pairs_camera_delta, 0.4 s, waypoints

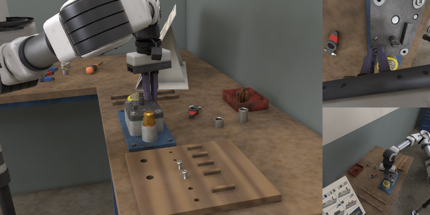R -29 -34 937, 3 93 36, -88 20 -44, 10. Base. Camera 383, -3 -93 -36

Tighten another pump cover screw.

position x=+0 y=+0 z=+0 grip=+15 | base forward=+0 left=+0 turn_left=+0.0
